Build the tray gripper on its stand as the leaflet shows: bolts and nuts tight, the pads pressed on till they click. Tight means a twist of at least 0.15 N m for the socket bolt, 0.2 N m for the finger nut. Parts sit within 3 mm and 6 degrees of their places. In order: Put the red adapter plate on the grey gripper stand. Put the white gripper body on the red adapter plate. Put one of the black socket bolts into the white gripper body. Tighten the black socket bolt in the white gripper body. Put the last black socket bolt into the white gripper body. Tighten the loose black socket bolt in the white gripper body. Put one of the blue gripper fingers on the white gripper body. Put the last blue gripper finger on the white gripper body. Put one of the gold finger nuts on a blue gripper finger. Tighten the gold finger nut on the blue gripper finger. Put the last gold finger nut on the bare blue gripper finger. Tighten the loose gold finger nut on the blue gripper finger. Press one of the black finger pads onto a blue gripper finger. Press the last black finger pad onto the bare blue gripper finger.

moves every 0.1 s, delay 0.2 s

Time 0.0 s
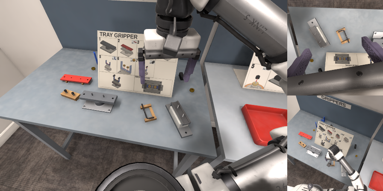C547 R516558319500600500400500494110e580543273

hold
B502503500
B507510500
B513519500
B519527500
B523533500
B524536500
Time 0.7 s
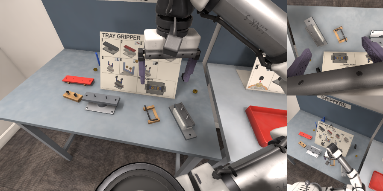C547 R516558319500600500400500494110e582543272

B523534500
B521530500
B516523500
B510514500
hold
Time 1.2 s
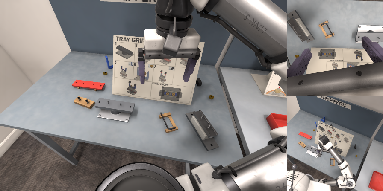C547 R516558319500600500400500494110e581543272

hold
hold
hold
hold
hold
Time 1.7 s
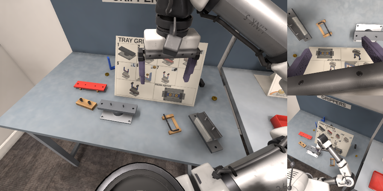C547 R516558319500600500400500494110e580543273

R498501501500502500500e499495497
R495503503500505500500e497489494
R490507505500509500500e495487496
R486509507500512500500e494487501
R482511509500515500500
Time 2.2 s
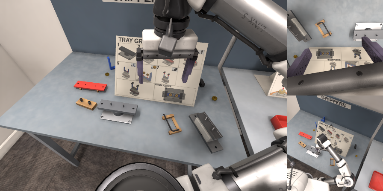C547 R514560320500600500400500501110e579539271

R479512511500517500500
R480513512500518500500e491492512
R481513512501518501500e492495513
R481513511501518501500e492498516
R481513510500518500500e492501520
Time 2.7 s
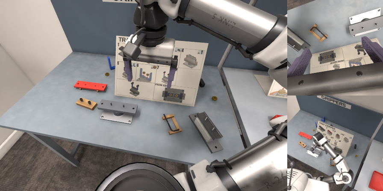C547 R504566326500600500405500532110e575533276

R481514510500518500500e491499519
R480513512500518500500e490499520
R480512511500518500500e490504523
R480513511501518501500e491509524
R482512510501516501500e491509522
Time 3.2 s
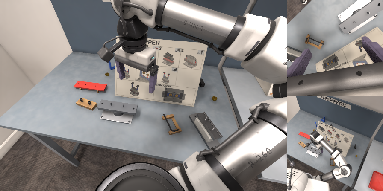C547 R492574332500600500423500564110e569534288

R484510509500514500500e491503517
R489508506500511500500
R493504504500507500500
R497502502
hold
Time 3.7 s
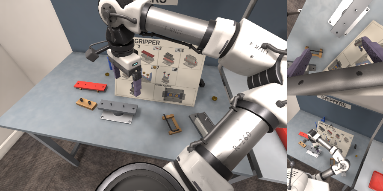C547 R486578336500600500438500578110e565535295

hold
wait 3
R497501501500502500492e498503504
R492504503500505500488e496506510
R485507505500509500500e492509518
R479510507500513500484e487509522
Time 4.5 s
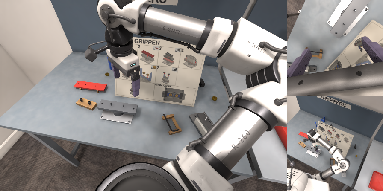C547 R485578336500600500439500579110e564536297

R475514510500516500500e483504521
R473515511501518500497e480503522
R472514511501518500500e480507524
R472515511500518500500e479514527
R472516512500518500500e477509523
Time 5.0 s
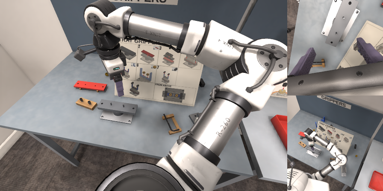C547 R471586342500600500466500594091e555539309

R472515511500518500500e477502518
R474513509501516500500e478499514
R477511507501514501500e481505514
R483508506501511501500e487511513
R490505504500507500500e492512510
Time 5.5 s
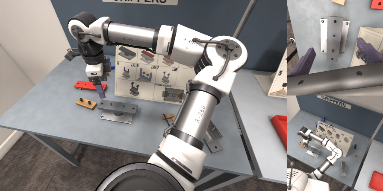C547 R458593347501600500494500600091e543542320

R495503502500503500500
hold
hold
hold
R498501503500500500494
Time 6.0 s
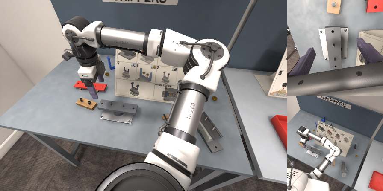C547 R454595348500600500503500600091e541545322

R495503507500501500491
R489505514500502500500
R485507520500502500494
R481509525500503500500
R478509528500503500500
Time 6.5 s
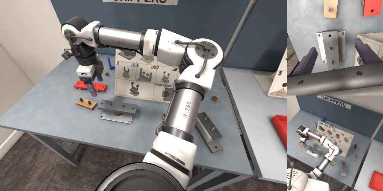C547 R450597354500600500505500600080e536546325

R477510529501503500500
R477510529501504500495
R477510529500504501500
R476510529500503501500
R477511528501503500500
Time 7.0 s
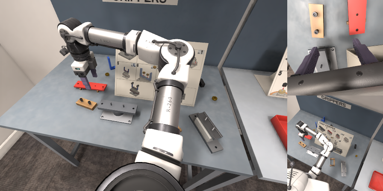C547 R438602369500600500512500599075e521550332

R478511528501504500500
R480510525501503500500
R483508521501502500500
R487506516501502500500
R492503510
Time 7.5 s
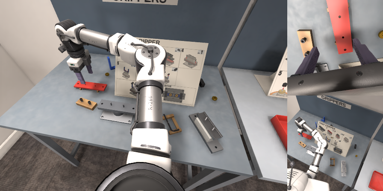C547 R428607382500600500517500599075e504555335

R496502505
hold
hold
hold
R500504500500500500493
R500511501
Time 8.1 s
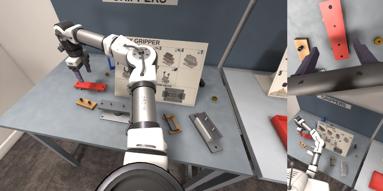C547 R425608385500600501518499598075e501556336

R500520502500501501500
R501526502
R501528502
R501528503
R501523502
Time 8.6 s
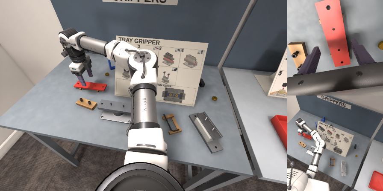C547 R426620386499600500519500598068e502561337

R501516501
R500510500
R500507500
hold
R500501500
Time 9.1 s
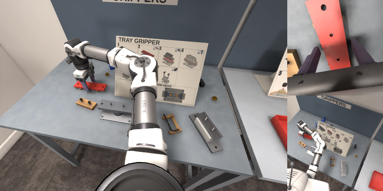C547 R426627387499600501519500598068e502565337

hold
hold
R500500500499500500494
hold
hold
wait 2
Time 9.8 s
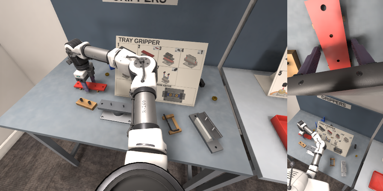C547 R426627387499600500519500598067e502565337

R500500500501500500494
hold
R500500500500500500494
hold
R500500500500500500494
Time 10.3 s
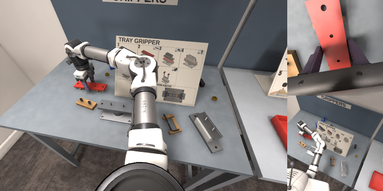C547 R426627387499600501519500598050e502565337

hold
hold
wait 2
R500497500
R500493500
R500486500
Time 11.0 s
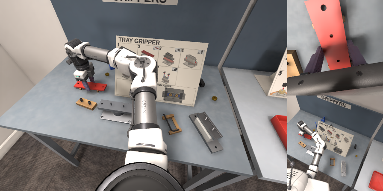C547 R426627387499600500519500598049e502565337

R500481500
R499476501500500499500
R499474500
R501474498
R505477496
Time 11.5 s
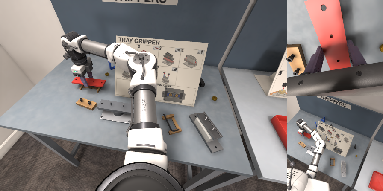C547 R426615387500600500519500598049e501560336

R510482490
R515487484
R520493478
R525497474499501500500
R527500471
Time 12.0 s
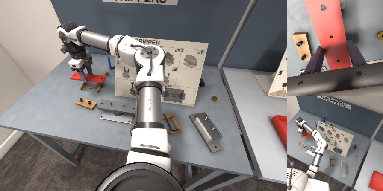C547 R433608379500600501519499598049e510554335

R527501471
R527500470
R526499470
R526499470
R526500470
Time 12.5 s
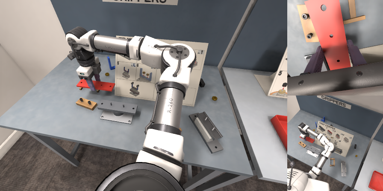C547 R447608363500600500520500598049e529552330

R526500470
R526500471
R523500474
R520501478
R515501484
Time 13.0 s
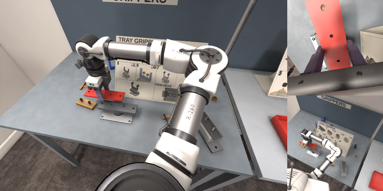C547 R460608348500600500520500598049e545550321

R509501490
R504501495
R502500499
hold
hold
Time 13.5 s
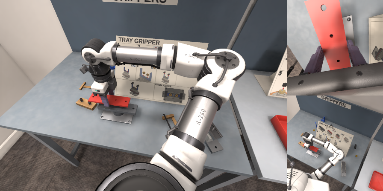C547 R464609344500600500520500598049e550550318

R501501500
R504503500
R508505499
R512507498
R514508498500501500500
R513507497
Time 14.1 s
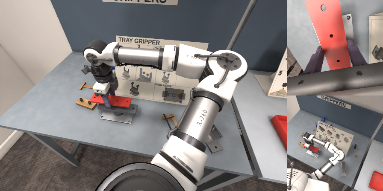C547 R467611344500600500520500598049e553551316

R509505498
R505503499
hold
R501500500
hold
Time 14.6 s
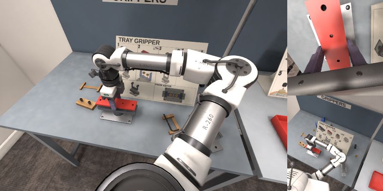C547 R471613343500600500521500598049e557552314

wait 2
R500500500501499500500
R501501500
R501502500
R501503500
R501504500
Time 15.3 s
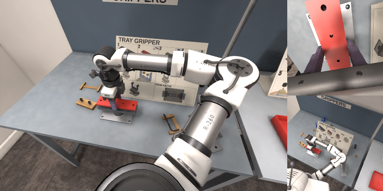C547 R471614343500600501520499598049e557552314

R501504500
R501504500
R501505500
R500500500500500500500
R501497500
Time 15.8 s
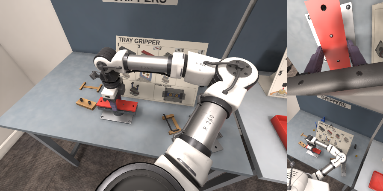C547 R471616343500600501520499598049e557553314

hold
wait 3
R501500500500500499500
hold
R501501500
R501503501
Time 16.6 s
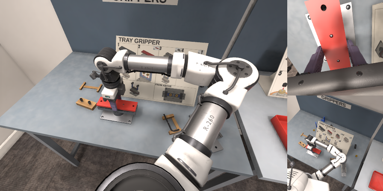C547 R471615343500600501520499598049e557553314

R501504501
R500503501
R500503500
R501504500
R501504501
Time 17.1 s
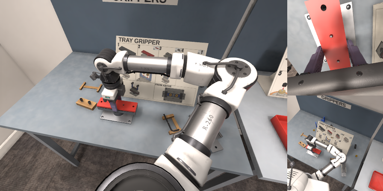C547 R471617343500600501520499598049e557553314

R501503501
R501504500
R500500500500500500500
hold
hold
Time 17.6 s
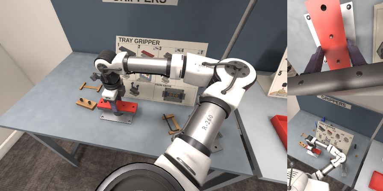C547 R471617343500600500520500598049e557554314

hold
hold
hold
R500500501500500500517
hold
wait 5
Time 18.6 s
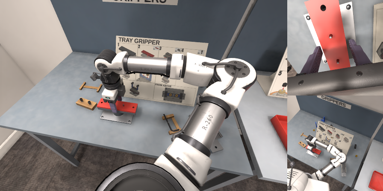C547 R471617343500600500520500598066e557554314

hold
R501496499
R501490499500500499503
R500481499
R500474499500500500504
R504470499500501500500
R509471499500502500503
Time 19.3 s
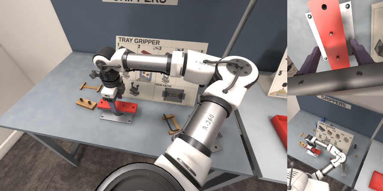C547 R471611343501600500520499598070e557550313

R516476497500505500500
R524483495500508500500
R531490493500510500500
R535494492500511500504
R537496491500511500500
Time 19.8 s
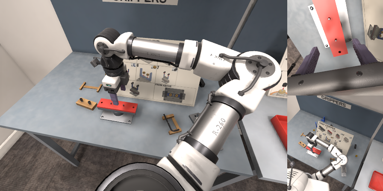C547 R482599341500600501530499595073e564545304

R537496491499512500503
R538496491499512500500
R538496491500512500500
R538496491500511500500
R537496491500511499500
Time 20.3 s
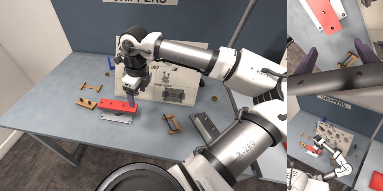C547 R500597336500600501548500588080e577546285

R534496492500511499500
R529496493500509500500
R521497495499506500500
R514499497499504500500
R507500499
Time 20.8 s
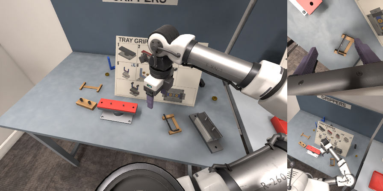C547 R517594332500600501564499577080e583547270

R502500500500501499500
hold
hold
R504501499500501500500
R509501498500503500500
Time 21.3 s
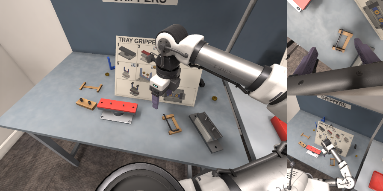C547 R520594332501600500566499575080e583547269

R516502496500506500500
R522502495500509500500
R529502494500511501500
R534502493500512501500
R536503493500513500500
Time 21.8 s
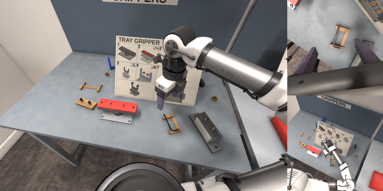C547 R529595329500600500575500566080e586549260

R536504493500513500500
R537504493500513500500
R538504492500513500500
R537503492500513499500
R535504492500513499500
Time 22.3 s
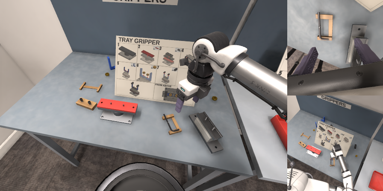C547 R547597326500600500587500549080e587553244

R532504493500512500500
R527504494500510500500
R520502496500507500500
R513501498500504500500
R506501499
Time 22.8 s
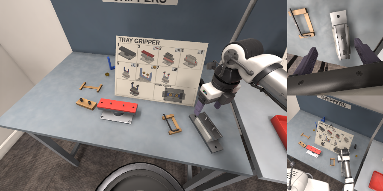C547 R564599322500600500596500529080e587554235

hold
hold
hold
R501504498500500499494
R501509496
R502516493499501500500
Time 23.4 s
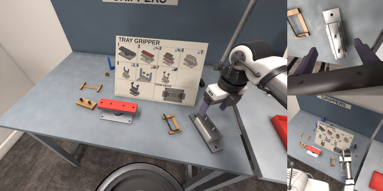C547 R566600321500600500596500527080e587555234

R503523490499501500496
R503528489
R503529490
R502528494
R500526498
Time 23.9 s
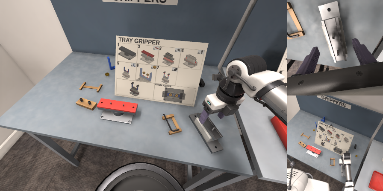C547 R567612317500600499597500526072e587561229

R500522500
R500518500
R500513500
R500508500
R500504500
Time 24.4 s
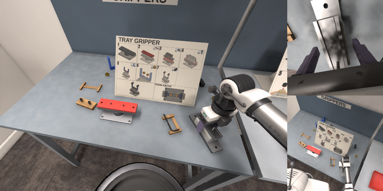C547 R568623316500600499597500526072e588566228

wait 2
R500500500500500500460
R500500500500500500460
R500500500500500500460
hold
R500500500500500500460
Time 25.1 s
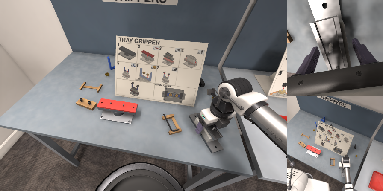C547 R568624316500600499597500526072e588567228

R500500500500500500460
R500500500500500500490
R500500500500500500490
R500500500500500500490
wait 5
R500497501
R500493501
R500486500
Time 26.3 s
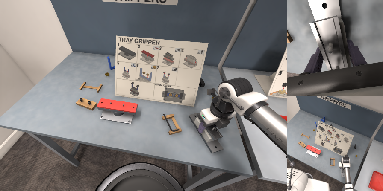C547 R568624316500600499597500526050e588567228

R500480499
R500474499
R499472499
R496474500500499500500
R492478502500497500500
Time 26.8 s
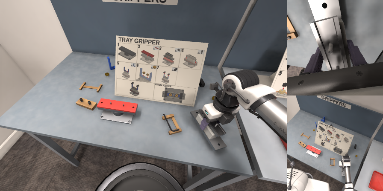C547 R567613316500600499596500526050e587562228

R483483506500494500500
R475487508501491500500
R468490510500489500500
R463492511500487500500
R461493511500487500500
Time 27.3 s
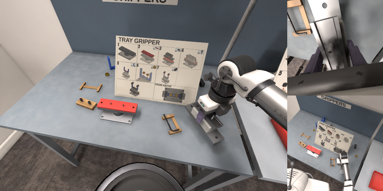C547 R557606319500600500592500538050e588557235

R461494511500487500500e502499531
R461493512500487500500e501498534
R461492513500486501500e498495536
R461492513501486501500e495492536
R461492513501487500500
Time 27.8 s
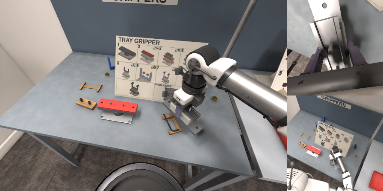C547 R534603326500600500579500562050e588555252

R461492512500487500500
R461492512500487500500
R461492512500487500500
R461492511500487501500
R462493510500487501500
